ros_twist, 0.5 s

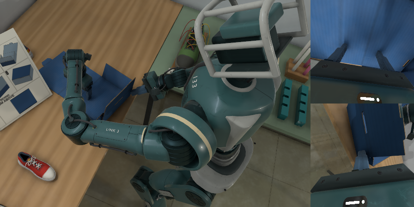R 358 13 861, 65 47 -60, 66 5 75, 0. L 546 137 815, 0 0 -100, -100 -5 0, 88. Base. Camera -32 585 1838, 25 -50 -83, -78 -61 13

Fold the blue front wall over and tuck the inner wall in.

right_twist: {linear: {x: -0.014, y: -0.028, z: -0.013}, angular: {x: 0.24, y: 0.30, z: 0.22}}
right_gripper: {position: 0.000}
left_twist: {linear: {x: 0.000, y: 0.000, z: 0.000}, angular: {x: 0.00, y: 0.00, z: 0.00}}
left_gripper: {position: 0.088}
cmd_vel: {linear: {x: 0.000, y: 0.000}, angular: {z: 0.000}}
